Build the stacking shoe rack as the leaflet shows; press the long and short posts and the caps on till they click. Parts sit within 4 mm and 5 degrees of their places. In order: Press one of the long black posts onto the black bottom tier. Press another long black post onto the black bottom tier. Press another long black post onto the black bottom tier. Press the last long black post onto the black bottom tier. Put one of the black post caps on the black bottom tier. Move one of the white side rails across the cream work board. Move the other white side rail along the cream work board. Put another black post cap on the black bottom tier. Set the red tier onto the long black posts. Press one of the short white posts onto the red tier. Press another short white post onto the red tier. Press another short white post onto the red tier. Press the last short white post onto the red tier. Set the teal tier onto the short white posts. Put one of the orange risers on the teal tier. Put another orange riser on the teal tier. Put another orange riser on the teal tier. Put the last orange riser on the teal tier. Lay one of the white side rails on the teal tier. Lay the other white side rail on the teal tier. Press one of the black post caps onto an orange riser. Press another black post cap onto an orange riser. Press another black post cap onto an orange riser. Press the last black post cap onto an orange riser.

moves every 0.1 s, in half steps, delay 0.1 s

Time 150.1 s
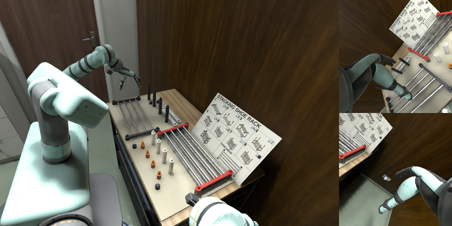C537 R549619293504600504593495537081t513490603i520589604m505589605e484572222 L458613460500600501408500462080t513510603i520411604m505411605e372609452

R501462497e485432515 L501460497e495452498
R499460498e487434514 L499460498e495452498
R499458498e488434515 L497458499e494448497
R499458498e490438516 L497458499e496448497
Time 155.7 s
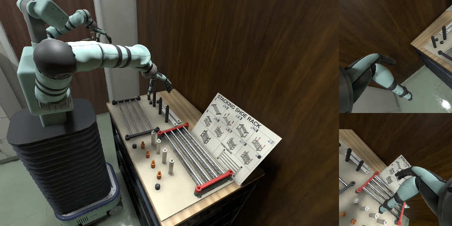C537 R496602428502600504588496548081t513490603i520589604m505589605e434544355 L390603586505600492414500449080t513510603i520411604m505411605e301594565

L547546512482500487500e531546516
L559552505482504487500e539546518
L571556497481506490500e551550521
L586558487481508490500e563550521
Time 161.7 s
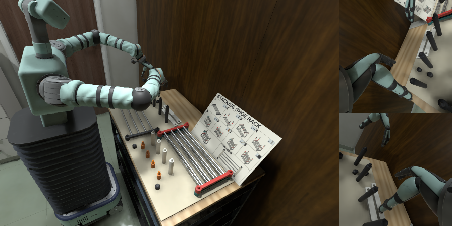C537 R498642502502599515544485589081t513490603i520589604m505589605e477594404 L475642549500600501400500501080t513510603i520411604m505411605e378587568

R491498523484514504500
R495496512491508500500
R496494502496504500500
hold
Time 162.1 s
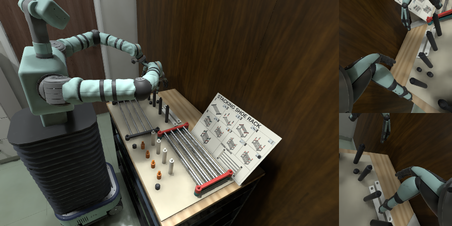C537 R497642506500600504552496585081t513490603i520589604m505589605e476591411 L475642549500600501400500501080t513510603i520411604m505411605e378587568

hold
R499498498
Rt500501500i500497501m500499500 Lt500499500i500503501m500501500
R497500499502498499500t500506501i500491501m500493500 L497500499t500494501i500509501m500507500
R496506497502492499500t500511501i500486501m500488500 L497506499t500489501i500514501m500512500
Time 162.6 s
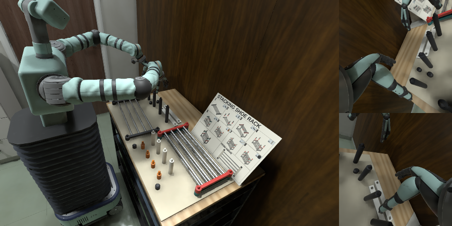C537 R497642506500600504552497585081t513490603i520587605m505589605e476592411 L475642549500600501400500501080t513510603i520413605m505411605e378587568

R495518496500484500500t500515501i500488500m500488500 L496518497t500485501i500512500m500512500
R498532496500478500500t500513500i500490500m500488500 L496532497t500487500i500510500m500512500
R499536498502476499500t500512500i500490500m500488500 L496538497t500488500i500510500m500512500
R498536496502476499500t500505500i500496500m500490500 L497536499t500495500i500504500m500510500
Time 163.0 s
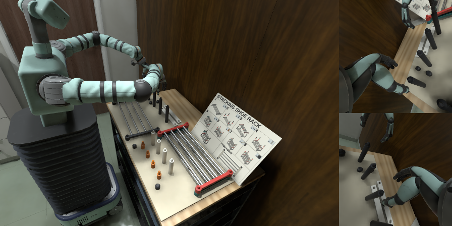C537 R496648506499600504541496591054t513506605i520572606m505574605e476597410 L474648549499600501400499501054t513494605i520428606m505426605e378591568

R498528496502480499500t500506500i500496500m500495500 L499526498t500494500i500504500m500505500
R498516496500488500500t500503500m500499500 L499516498m500501500
R498506496500494500500t500499500i500499500m500499500 L497508499t500501500i500501500m500501500
Rt500501500i500498500m500498500 Lt500499500i500502500m500502500
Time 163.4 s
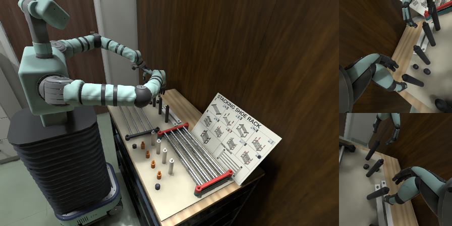C537 R496653506499600505529496596042t513512605i520567606m505567605e476601410 L474654549499600501400499501042t513488605i520433606m505433605e379593568

Rt500510499i500494499m500494499 Lt500490499i500506499m500506499
Rt500501500i500499500m500499500 Lt500499500i500501500m500501500
Rt500499500m500501500 Lt500501500m500499500
R497496499 Lt500504500
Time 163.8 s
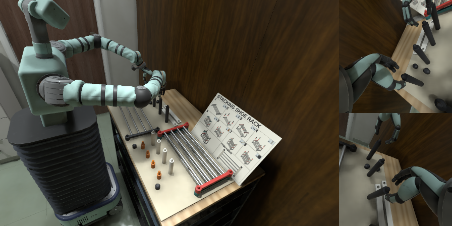C537 R496654506499600505528496596036t513516604i520564605m505564605e476601410 L474654550500600501400500501035t513484604i520436605m505436605e379593568

L498496496
L500496496
hold
hold
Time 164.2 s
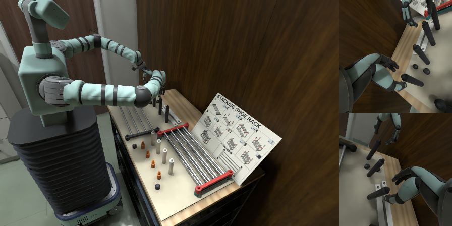C537 R496654506499600505528496596040t513513604i520565606m505565605e476601410 L474654549500600501400499501040t513487604i520435606m505434605e379593568

R499512498 L496510497502500499500
R497528499 L494528497
R496546500 L496548497
R497558499 L499558498e513530491
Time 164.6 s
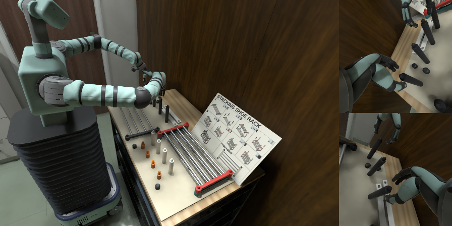C537 R496658506499600505528496596040t513513604i520565606m505565605e475605411 L474659549500600502400500501040t513487604i520435606m505434605e379597568

R497552499 L497550499
R496534497 L496536497
R496516497 L496518497
hold
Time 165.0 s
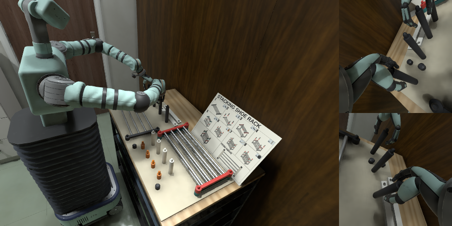C537 R496668506499600505528496596040t513513604i520565606m505566605e474610412 L474669549500600502400500501040t513487604i520435606m505434605e381601567

hold
hold
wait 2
R496494497
hold
